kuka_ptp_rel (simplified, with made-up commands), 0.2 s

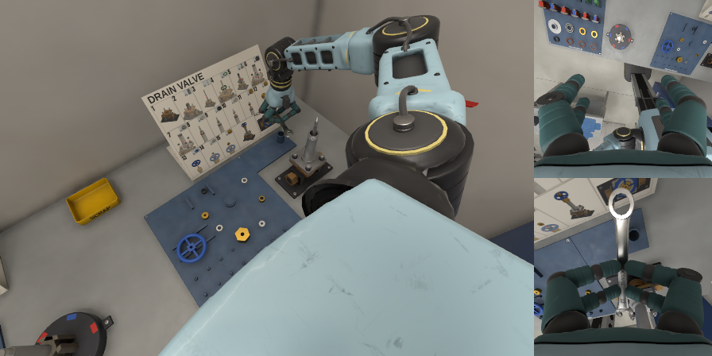R joints 66 77 -91 73 -88 65 -63, 427 -546 144, 0 0 -100, -51 -86 0, 3, tips 19 -10 110, 19 9 108, -19 10 108, -19 -10 109. L joints 157 42 -121 86 -44 112 -50, 394 239 641, 0 0 -100, 0 -100 0, 100, tips 19 58 131, 19 -58 131, -19 -58 131, -19 58 131. Torso joints 900. Base. Head -52 58. Camera 96 -56 728, 32 -42 -85, -79 -61 0

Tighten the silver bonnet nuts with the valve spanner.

R: PTP_REL {A1 -0.95, A2 -0.92, A3 -0.20, A4 4.04, A5 -2.45, A6 -1.06, A7 -7.58}
R: GRIP(0.6)
R: SET_index({index_x 0.0, index_y 0.7, index_z 1.5})
L: GRIP(99.6)
